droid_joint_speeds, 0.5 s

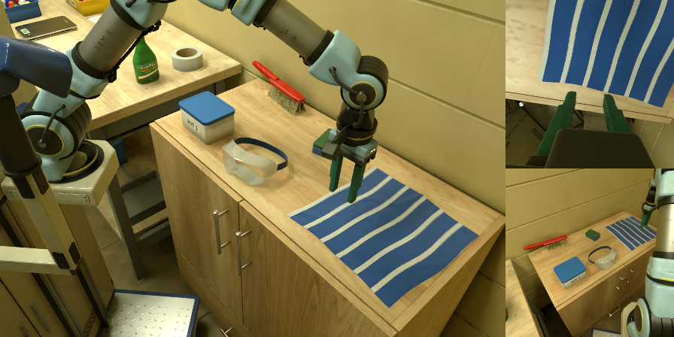R joints 84 37 -15 86 11 58 -62, 120 -719 122, 1 1 -100, -65 -76 -1, 34. Torso joints 705. Camera -486 -596 688, 76 7 -65, 9 -100 -1

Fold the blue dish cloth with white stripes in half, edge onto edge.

[0.34, 0.44, -0.01, -0.64, 0.07, 0.20, -0.07, 0.63, 0.000]
